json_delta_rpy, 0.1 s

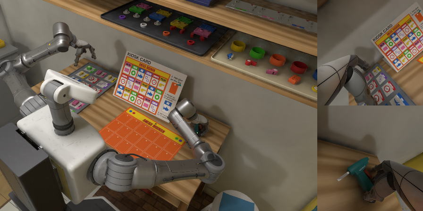R 695 -244 20, -6 -6 -100, 80 -60 -1, 50, tips 14 27 137, 25 121 132, 6 65 130, -15 67 128. L 506 447 261, 0 0 -100, -100 0 0, 104, tips 9 10 133, 26 -112 135, 7 -113 135, -11 -43 71. Base. Camera -243 -565 1063, 62 40 -68, 61 -79 9

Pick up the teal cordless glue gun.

{"right": {"position": {"x": -3.4, "y": 1.5, "z": 9.9}, "rotation": {"roll": 0.5, "pitch": 0.5, "yaw": -0.5}, "grip": 0.34}}
